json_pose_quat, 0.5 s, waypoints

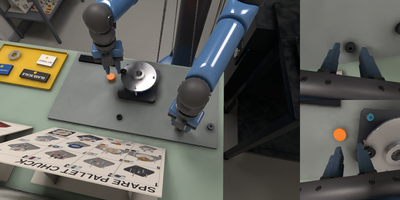R 494 -220 100, 1 -1 -100, -36 93 -1, 30. L 615 75 49, 0 0 -100, 26 97 0, 41. Base. Camera 853 42 659, -44 -14 -89, -29 96 -1
{"right": {"position": [0.494, -0.220, 0.100], "rotation": [0.004, -0.182, 0.983, -0.004], "gripper": 0.030}, "left": {"position": [0.615, 0.075, 0.049], "rotation": [0.000, 0.130, 0.991, -0.001], "gripper": 0.041}, "base": [0.000, 0.000, 0.000]}

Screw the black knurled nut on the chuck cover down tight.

{"right": {"position": [0.475, -0.203, 0.100], "rotation": [-0.001, -0.185, 0.983, -0.001], "gripper": 0.032}, "left": {"position": [0.616, 0.075, 0.049]}}
